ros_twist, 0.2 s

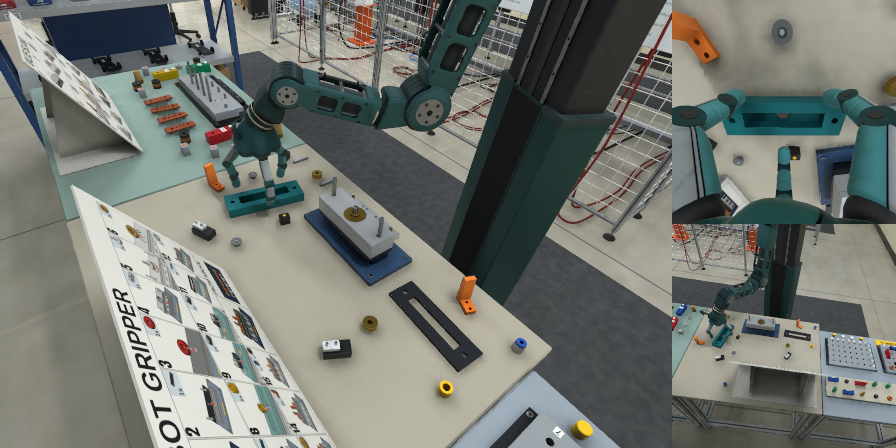R 481 -27 43, 0 0 -100, -97 24 0, 101, tips 0 -59 152, 51 29 152, -51 29 152. Base. Camera 431 659 551, -13 -72 -68, -99 14 4

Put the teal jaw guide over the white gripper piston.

twist: {linear: {x: 0.000, y: 0.003, z: -0.071}, angular: {x: 0.00, y: 0.00, z: -0.04}}
gripper: {position: 0.101}
thumb: {thumb_x: 0.000, thumb_y: 0.000, thumb_z: 0.000}
index: {index_x: 0.000, index_y: 0.000, index_z: 0.000}
middle: {middle_x: 0.000, middle_y: 0.000, middle_z: 0.000}
cmd_vel: {linear: {x: 0.000, y: 0.000}, angular: {z: 0.00}}
